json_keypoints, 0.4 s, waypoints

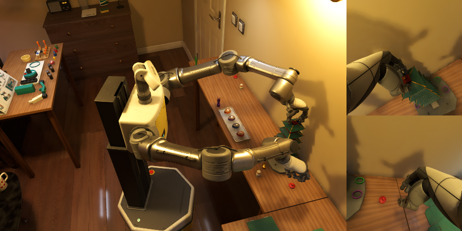R 778 -191 911, 9 4 -99, 97 -25 8, 25, tips 15 30 134, 25 71 135, 7 72 135, -11 44 71. L 780 30 1051, 0 1 -100, -93 -37 -1, 29, tips 15 -27 134, 26 -72 135, 7 -72 135, -11 -46 61. Base. Camera 424 -972 1995, -17 71 -68, 98 16 -8
{"right": {"points": [766.5, -195.9, 1030.4, 755.9, -185.6, 909.2, 799.5, -196.8, 912.8], "thumb": [15.3, 30.3, 133.6], "index": [25.3, 71.3, 134.9], "middle": [6.7, 72.1, 134.7], "ring": [-10.6, 43.8, 70.5]}, "left": {"points": [780.1, 28.4, 1170.9, 757.6, 20.8, 1050.7, 803.0, 38.8, 1051.0], "thumb": [14.7, -27.0, 134.0], "index": [26.0, -71.9, 135.4], "middle": [6.8, -72.3, 135.1], "ring": [-10.7, -45.9, 61.0]}, "base": [0.0, 0.0, 0.000]}

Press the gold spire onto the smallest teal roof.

{"right": {"points": [761.2, -189.8, 1029.1, 749.0, -177.6, 907.9, 794.8, -191.6, 911.4], "thumb": [15.3, 28.3, 134.6], "index": [25.3, 72.3, 135.9], "middle": [6.7, 73.1, 135.7], "ring": [-10.6, 43.8, 71.5]}, "left": {"points": [779.2, 29.3, 1179.7, 754.7, 20.8, 1059.6, 804.3, 40.5, 1059.9], "thumb": [14.7, -26.0, 134.0], "index": [26.0, -75.1, 135.4], "middle": [6.8, -75.4, 135.2], "ring": [-10.7, -43.8, 71.0]}}
